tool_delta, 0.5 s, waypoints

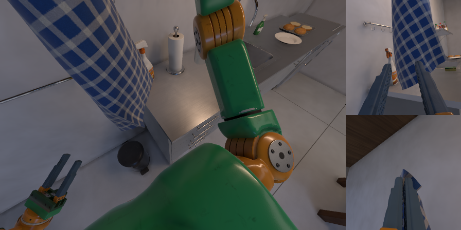R -159 -243 242, -77 -64 6, 8 0 100, 2. L -311 375 69, 39 -29 87, 92 3 -40, 37. Head -35 57. Camera 1488, 0 84 54, 100 0 0

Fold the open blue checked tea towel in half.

R504489510504504504498 L498507502499505498500
